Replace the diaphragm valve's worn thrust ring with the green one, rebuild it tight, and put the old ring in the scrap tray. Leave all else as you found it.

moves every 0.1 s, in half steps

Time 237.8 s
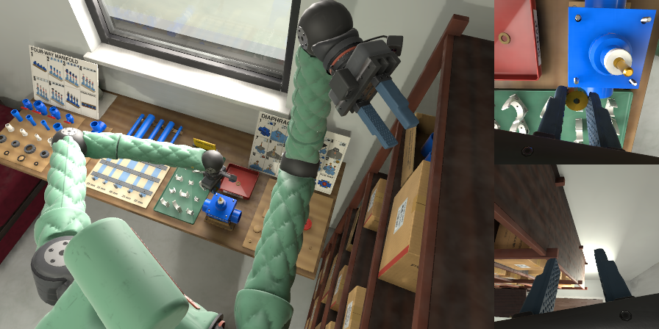C557 R558592326541513410519402495040e542708387 L472828435500600500446500416023e349745431

hold
L503496496
hold
hold
hold
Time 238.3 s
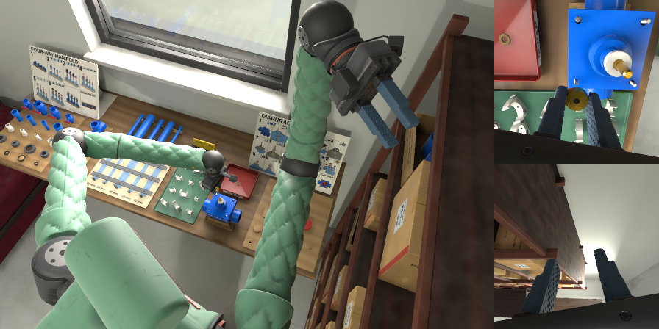C557 R559592326541513410519402495040e542708387 L472828435500600500446500416023e350745431

L500514498
L500530498
L500534498
L500528498
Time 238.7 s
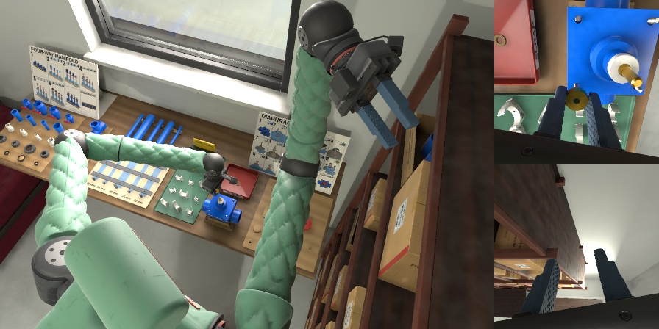C557 R559592326541513410519402495040e542708387 L472834435500600500446500416023e350748431

L500524498
L501518496
L501510496
L500504498
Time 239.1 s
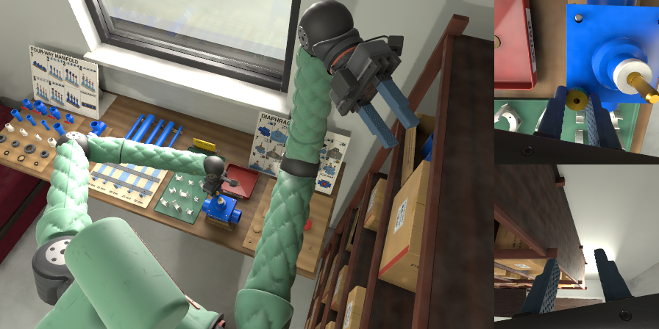C557 R559592326541513410519402495040e542708387 L472838435500600500446500416023e351750430

L500500498
hold
hold
L501498496500548500500e511488508
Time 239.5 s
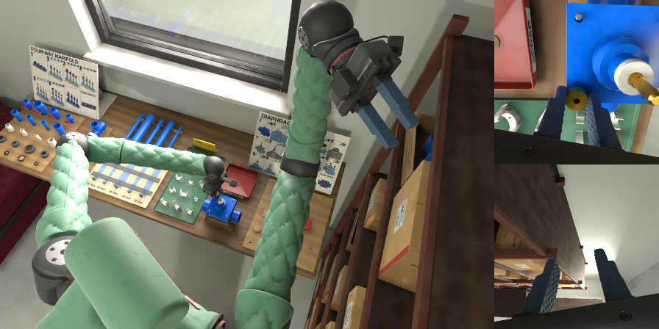C557 R559592326541513410519402495040e542708387 L472838435500600500443500418023e351750430

L501498496500596500500
L501498496500614500500e516476513
L501498496500616500500
L501498496500618500500e516474513
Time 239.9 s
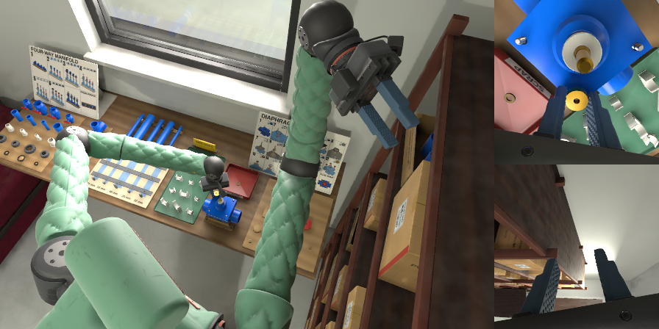C557 R559592326541513410519402495040e542708387 L472839435500600500403500476023e352745433

L501498496500616500500
L501498496500614500500e518478512
L501498496500616500500
L501498496500616500500e520476512
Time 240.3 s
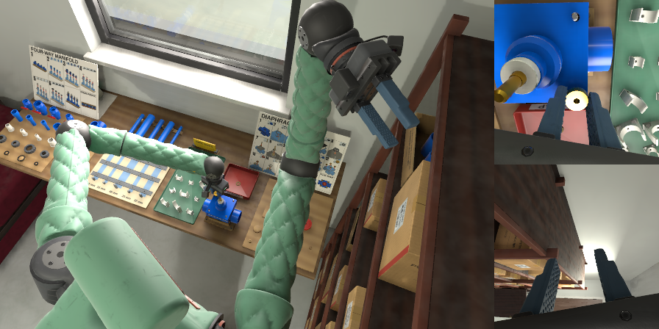C557 R559592326541513410519402495040e542708387 L472839435500600500425500566023e354739435

L501498496500614500500
L501498496500618500500e520476512
L501498496500614500500
L500498498500616500500e520478510
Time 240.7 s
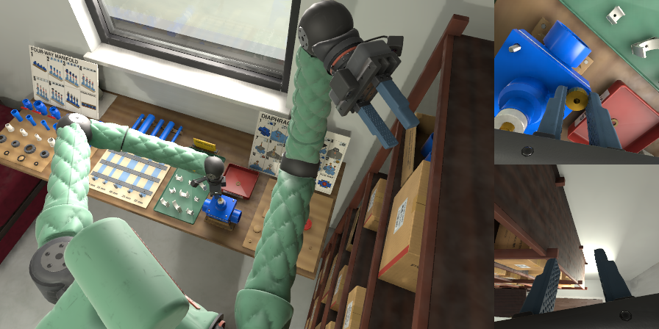C557 R559592326541513410519402495040e542708387 L472839435500600500501500600023e357733437

L500498498500618500500
L500498498500614500500
L500498498500616500500e522476510
L500498498502616500500
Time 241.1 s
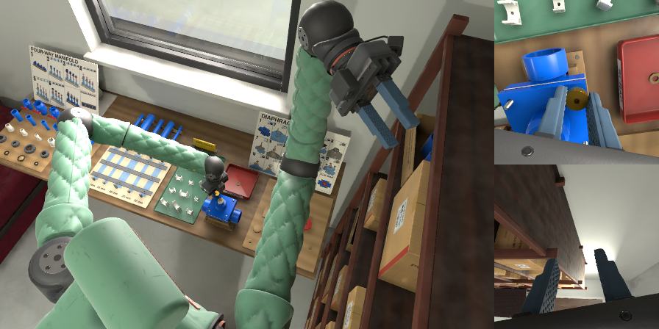C557 R559592326541513410519402495040e542708387 L472839435500600500576500565023e359727439

L500498498502616500500
L500498498500616500500e523480508
L500498498500618500500
L500498498502616500500
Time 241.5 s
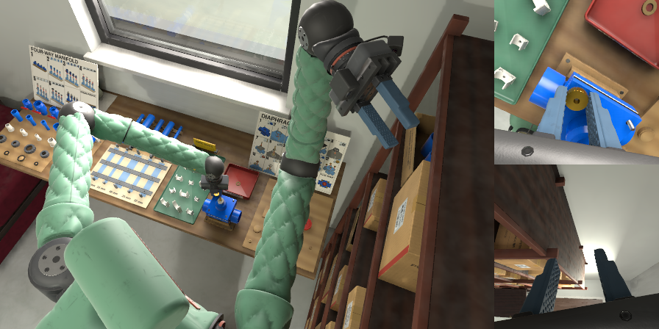C557 R559592326541513410519402495040e542708387 L472839435500600500599500485023e362721440

L500498498502616500500e523478508
L500498498500614500500
L500498498500618500500
L500498498502612500500e525478507
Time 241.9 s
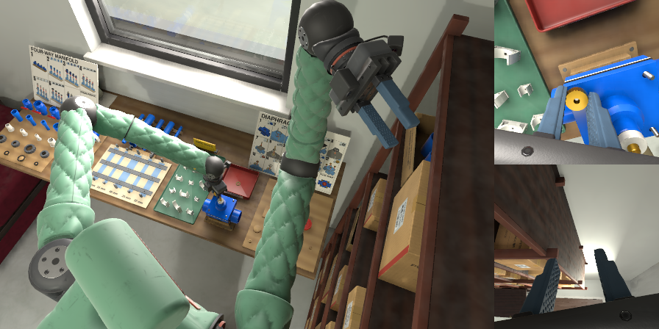C557 R559592326541513410519402495040e542708387 L472839435500600500562500422023e365716441

L500498498502576500500
hold
L500498498500506500500
hold
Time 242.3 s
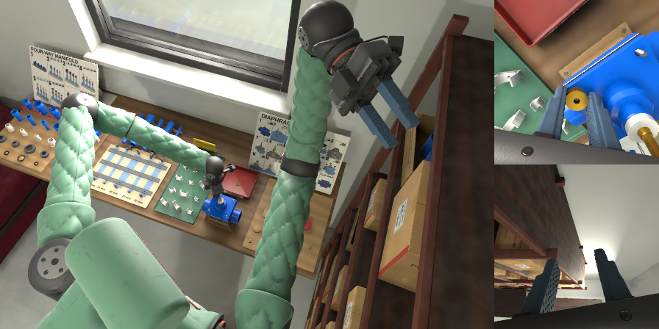C557 R559592326541513410519402495040e542708387 L472839435500600500532500405023e367713442

hold
L501498496502498500514
L501498496502498500508
L500498498500500500500
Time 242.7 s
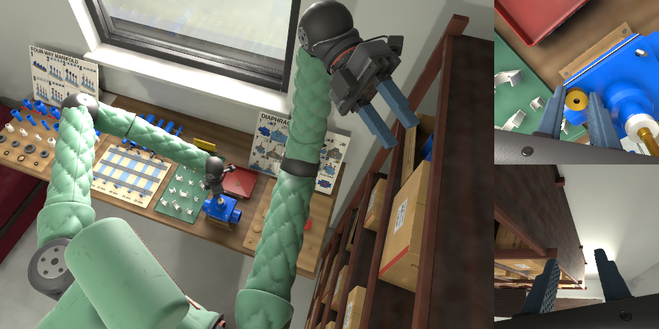C557 R559592326541513410519402495040e542708387 L472839435500600500533500406031e367713442

hold
L501496496500496500500
L501496496500462500500
L501498496500416500500
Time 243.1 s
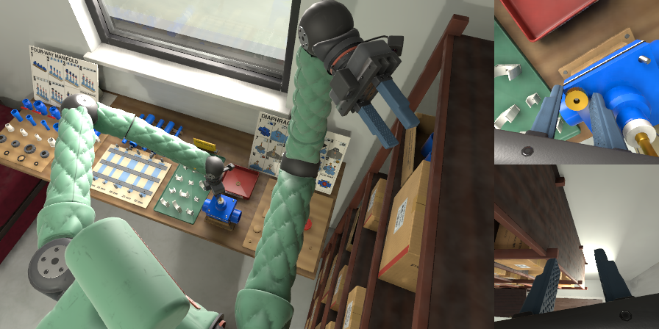C557 R559592326541513410519402495040e542708387 L472839435500600500550500413031e366714442

L500498498500390500500e493530497
L500496498500384500500
L500496498500386500500
L501498496500382500500e497534495
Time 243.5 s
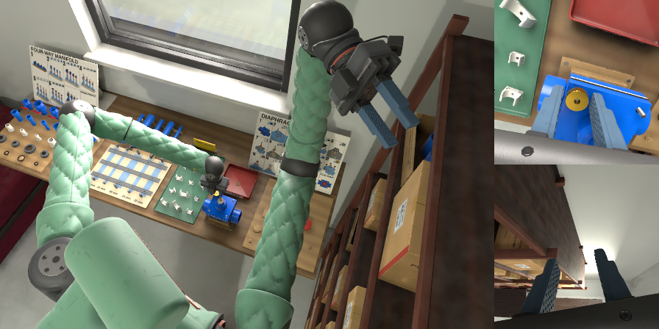C557 R559592326541513410519402495040e542708387 L472839435500600500598500481031e363720440

L501498496500384500500
L503498496500386500500
L501498496500384500500e497530495
L500496498500386500500
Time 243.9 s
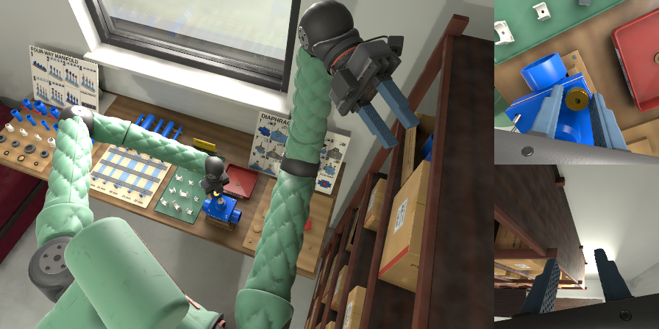C557 R559592326541513410519402495040e542708387 L472839435500600500579500561031e360725439

L500496498500386500500
L500498498500384500500e495534493
L501498496502382500500
L500496498502386500500e499530494
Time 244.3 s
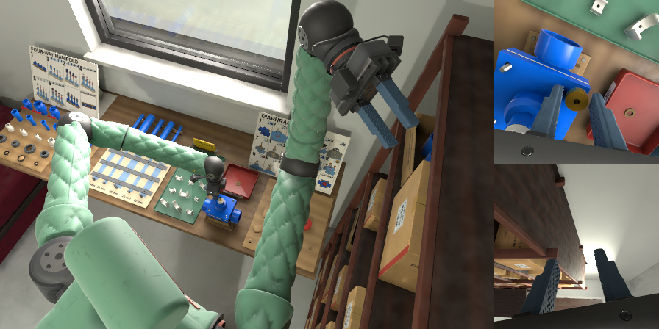C557 R559592326541513410519402495040e542708387 L472839435500600500506500600031e357731437

L501498496500384500500
L500498498500384500500e497530493
L500498498500382500500
L500496498500382500500
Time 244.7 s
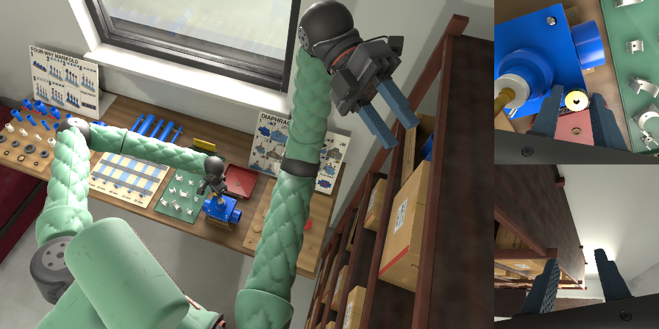C557 R559592326541513410519402495040e542708387 L472839435500600500429500570031e355737436

L501496496500384500500e500530492
L501498496500384500500
L503498496502386500500
L501498496502386500500e502530492
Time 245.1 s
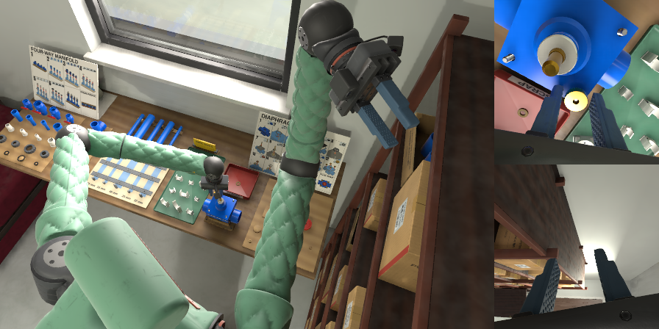C557 R559592326541513410519402495040e542708387 L472839435500600500400500493031e353743433

L500496498500384500500
L500496498500384500500
L501500496500386500484e502532490
L501498496500414500500
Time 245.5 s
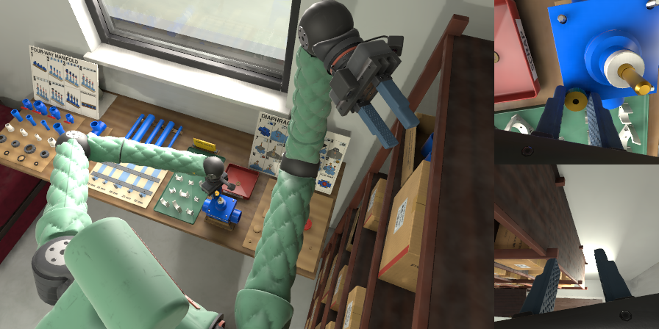C557 R559592326541513410519402495040e543708387 L472839435500600500438500422023e351749431

L502496498500460500500
hold
hold
L500496498500530500500
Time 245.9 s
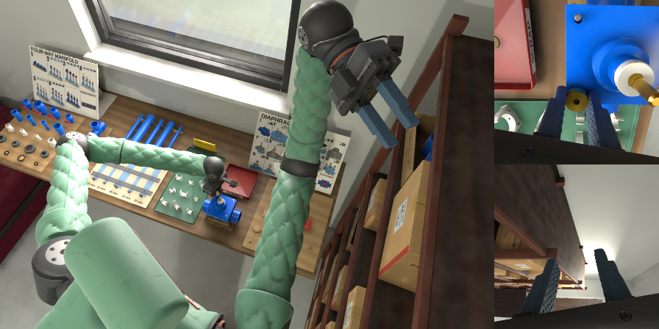C557 R559592326541513410519402495040e542708387 L472839435500600500444500417023e351750430

L500496498500576500500e512484511
L500496498500606500500
L500496498500616500500e518474514
L500496498502614500500
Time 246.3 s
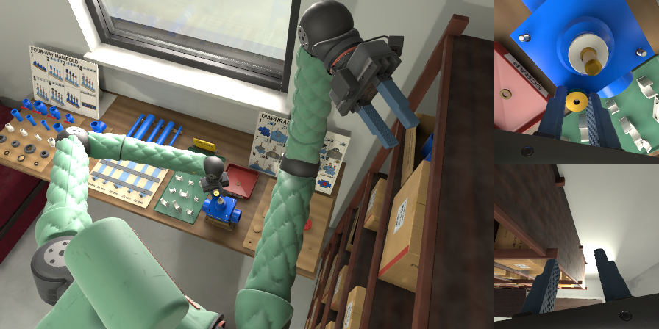C557 R559592326541513410519402495040e543708387 L472839435500600500402500479023e352745432

L500496498502614500500e518474514
L500496498500614500500
L502496498500618500500e518474514
L502496498500616500500
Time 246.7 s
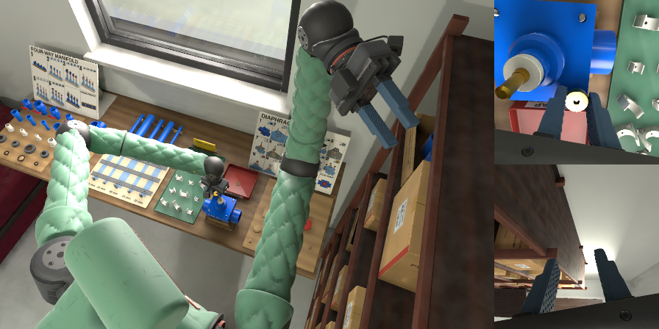C557 R559592326541513410519402495040e542708387 L472839435500600500420500559023e354739435

L500496498500614500500e518476512
L500496498500616500500
L500496498500616500500e520478510
L501496496500616500500
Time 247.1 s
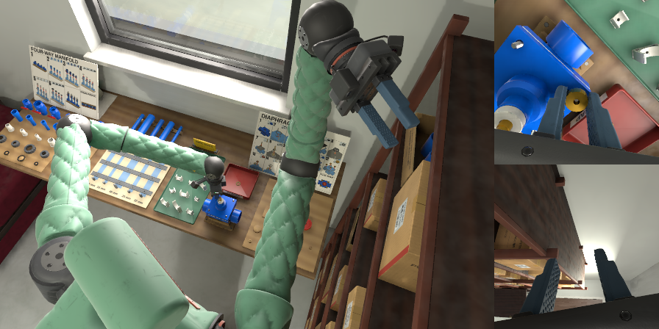C557 R559592326541513410519402495040e542708387 L472839435500600500492500600023e356733437

L503496496500616500500e522478510
L503496496500616500500
L501496496500616500500e522476510
L501496496500616500500
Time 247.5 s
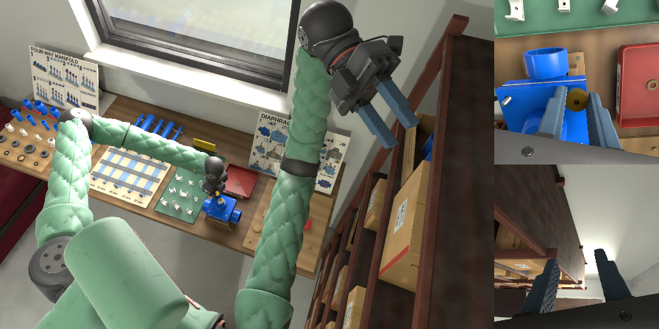C557 R559592326541513410519402495040e542708387 L472839435500600500570500571023e359728439

L501496496500614500500e525480509
L501496496500614500500
L501496496500616500500e523478508
L501496496500614500500
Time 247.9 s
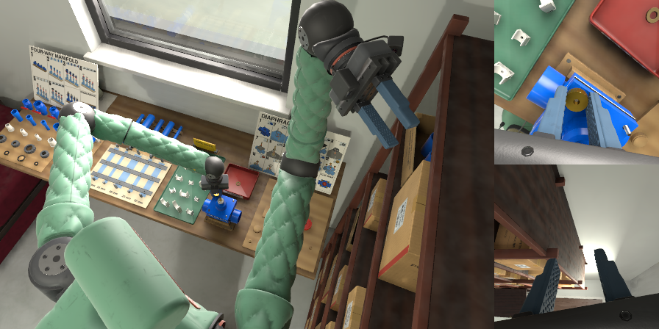C557 R559592326541513410519402495040e542708387 L472839435500600500600500505023e362722440

L501496496500616500500
L501496496500618500500e523476508
L501496496500614500500
L501496496500618500500
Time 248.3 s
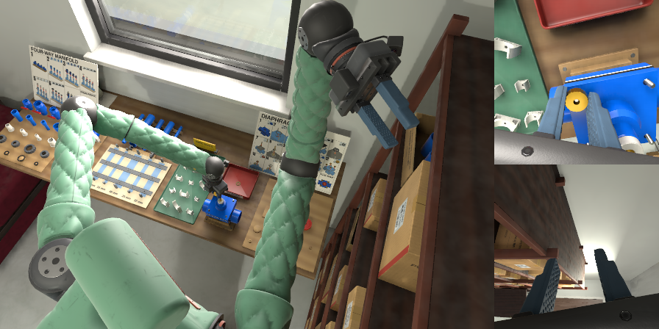C557 R559592326541513410519402495040e542708387 L472839435500600500561500421023e365716441

L500496498500596500500e519482506
L500496498500548500500
hold
hold
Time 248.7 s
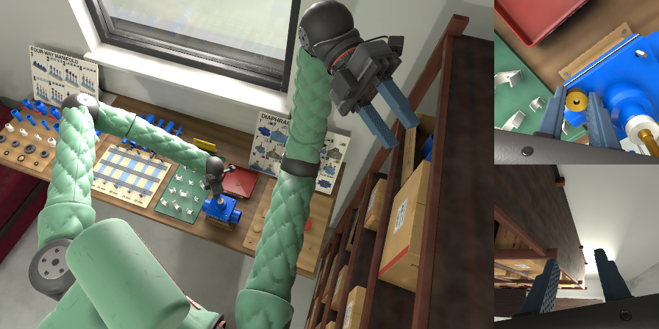C557 R559592326541513410519402495040e542708387 L472839435500600500533500406023e367713442

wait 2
L500496498500500500514
L500496498500500500508
hold
L501496496
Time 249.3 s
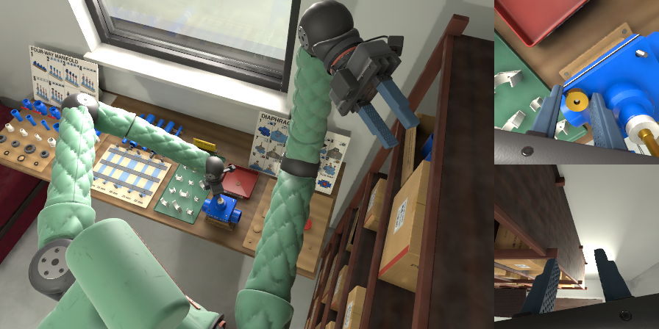C557 R559592326541513410519402495040e542708387 L472839435500600500533500406031e367713442

L501496496500480500500
L501498496500434500500
L501498496500398500500e496530497
L501498496500388500500
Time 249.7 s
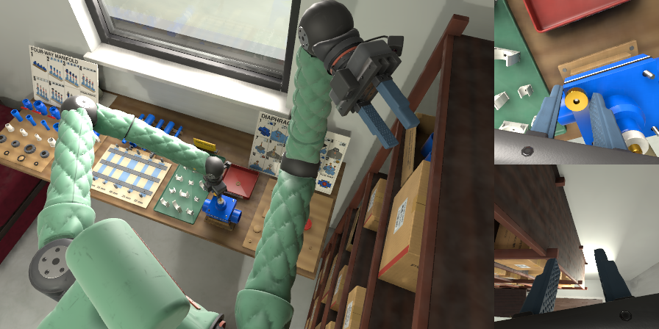C557 R559592326541513410519402495040e542708387 L472839435500600500561500421031e365716441

L500496498500386500500
L498498498500382500500e495534495
L500496498500384500500
L503498496500384500500e494526497
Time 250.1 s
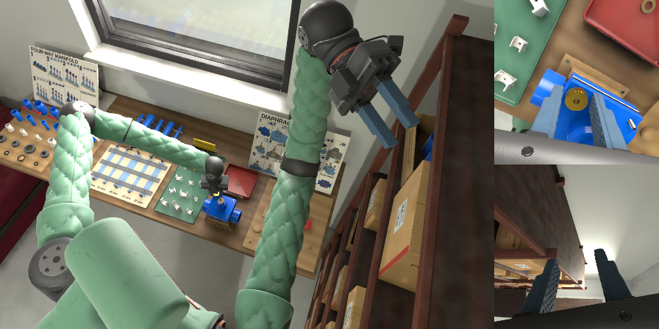C557 R559592326541513410519402495040e542708387 L472839435500600500600500504031e362722440

L501500496500386500500
L500496498500384500500
L500496498500384500500e495528495
L499498496500384500500
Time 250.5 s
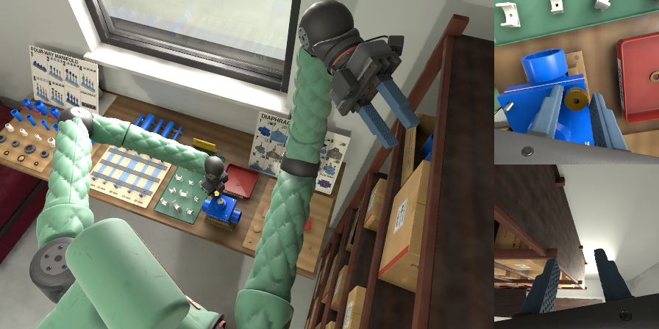C557 R559592326541513410519402495040e543708387 L472839435500600500562500578031e359727439

L501496496502386500500
L501498496500386500500e497532493
L502498498500384500500
L500498498500384500500
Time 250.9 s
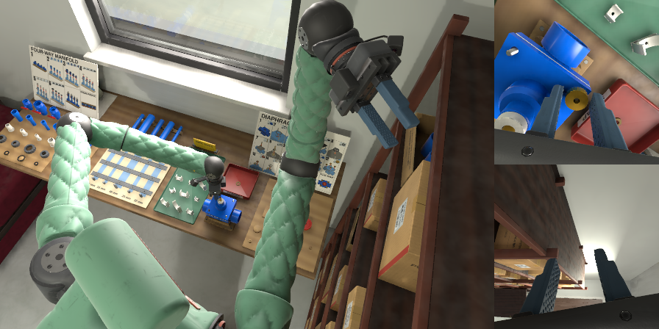C557 R559592326541513410519402495040e542708387 L472839435500600500483500599031e357733437

L501498496500384500500e497530493
L500496498500384500500
L500496498502384500500
L500498498502384500500e500534492
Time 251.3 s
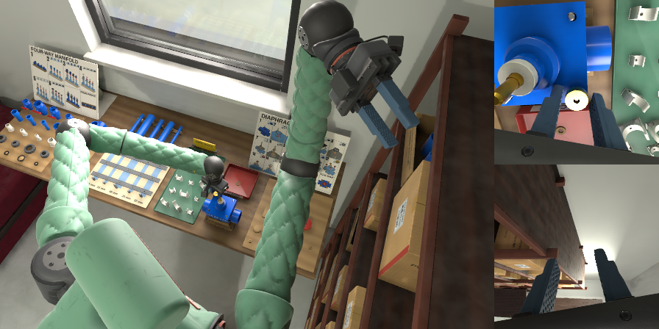C557 R559592326541513410519402495040e543708387 L472839435500600500415500552031e354739435

L501498496500384500500
L501498496500386500500e502530492
L501498496500386500500
L502496498500386500500e502528492
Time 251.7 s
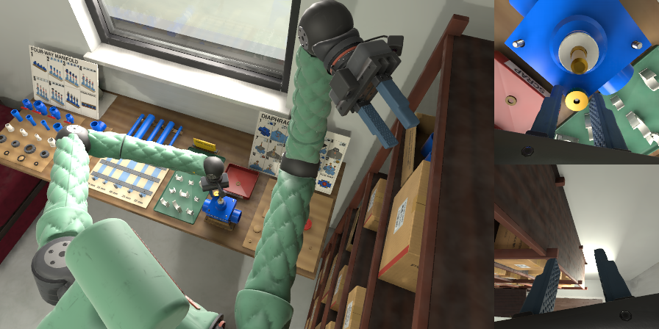C557 R559592326541513410519402495040e543708387 L472839435500600500405500469031e352745433

L500498498500386500500
L501498496500398500484
L501498496500440500500
L500496498500482500500
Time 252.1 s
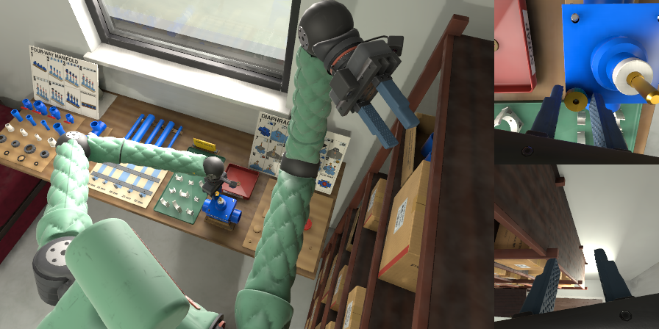C557 R559592326541513410519402495040e543708387 L472839435500600500445500417028e351750431

hold
hold
hold
L500496498500514500491e511494506
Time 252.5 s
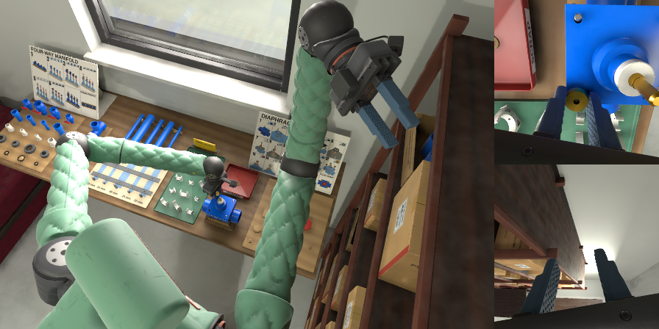C557 R559592326541513410519402495040e543708387 L472839435500600500445500417023e351750431

L500496498502556500500
L500496498502596500500
L500496498502614500500e518474514
L500496498502614500500
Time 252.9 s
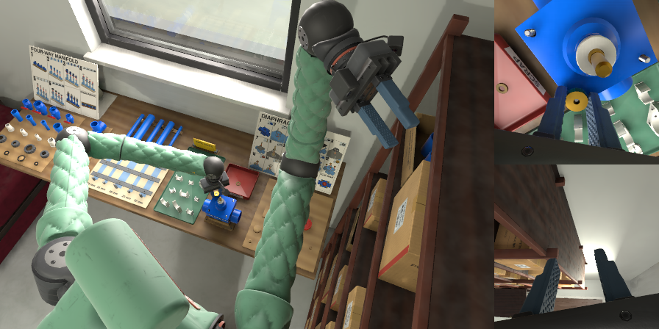C557 R559592326541513410519402495040e543708387 L472839435500600500404500471023e352745433

L500496498500616500500
L500496498500614500500e518474514
L500496498502616500500
L502496498502616500500
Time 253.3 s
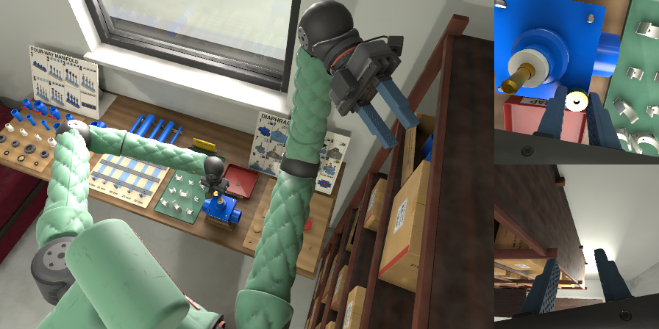C557 R559592326541513410519402495040e542708387 L472839435500600500414500552023e354739435

L502496498500618500500e520476512
L500496498500618500500
L500496498500614500500e520478510
L501496496500616500500
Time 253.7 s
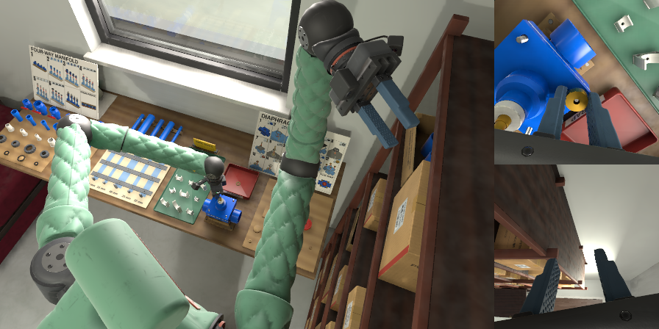C557 R559592326541513410519402495040e543708387 L472839435500600500484500599023e356734437

L501496496500616500500e520476510
L501496496500614500500
L501496496500614500500e518476510
L501496496500618500500
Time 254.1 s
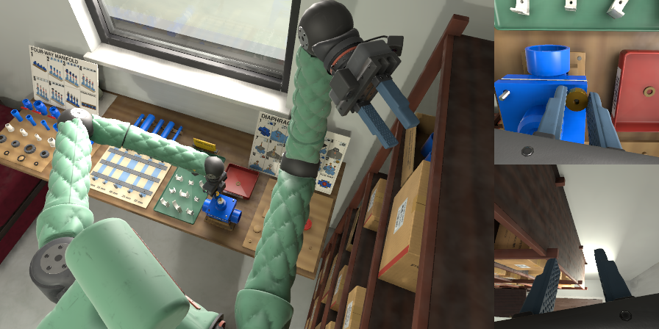C557 R559592326541513410519402495040e542708387 L472839435500600500564500577023e359728439

L501496496500618500500
L501496496500614500500e523480508
L501496496500616500500
L501496496500618500500e525476509
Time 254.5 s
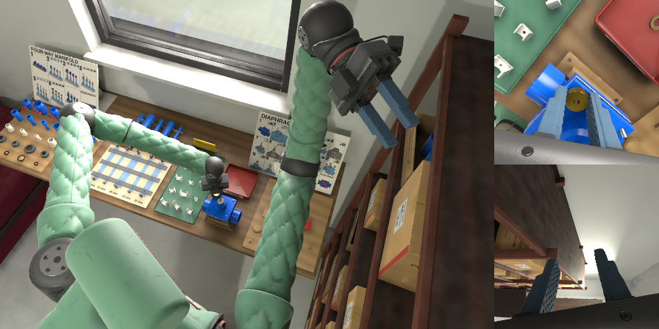C557 R559592326541513410519402495040e543708387 L472839435500600500599500514023e362722440

L501496496500616500500
L501496496500616500500
L501496496500616500500e525482507
L500496498500614500500
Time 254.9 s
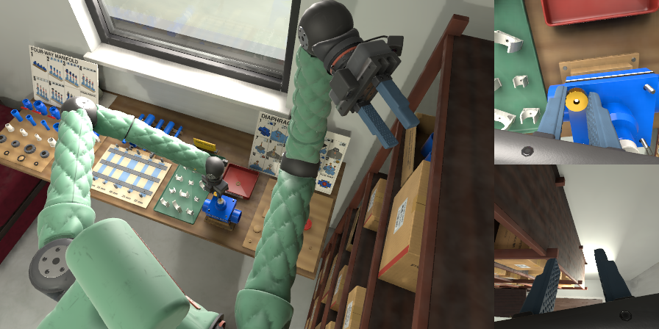C557 R559592326541513410519402495040e542708387 L472839435500600500576500435023e365717441

L500496498500610500500e523478507
L500496498500568500500
L500496498500524500500
L500496498500504500500
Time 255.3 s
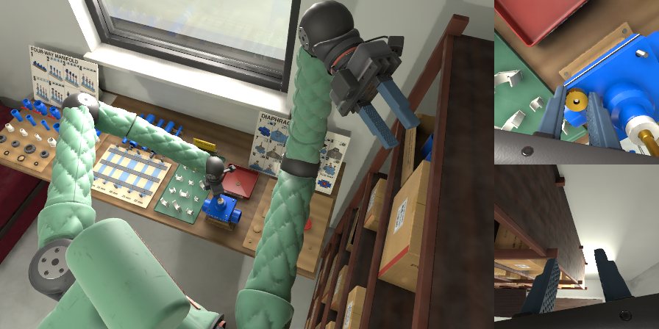C557 R559592326541513410519402495040e542708387 L472839435500600500533500406023e368713442

hold
hold
L500496498500500500515
L500496498500500500508
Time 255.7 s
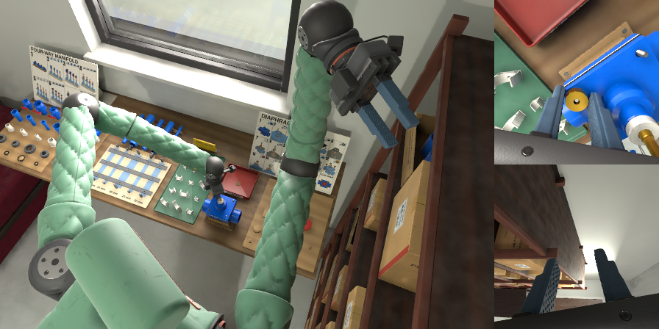C557 R559592326541513410519402495040e542708387 L472839435500600500533500405037e368713442

hold
hold
L501498496
hold
L501496496500492500500
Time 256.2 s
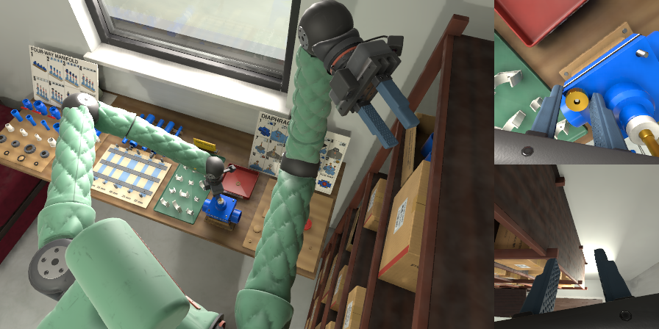C557 R559592326541513410519402495040e542708387 L472839435500600500533500405031e368713442

L501496496500452500500
L501498496500410500500
L500498498500390500500e494530497
L500496498502386500500
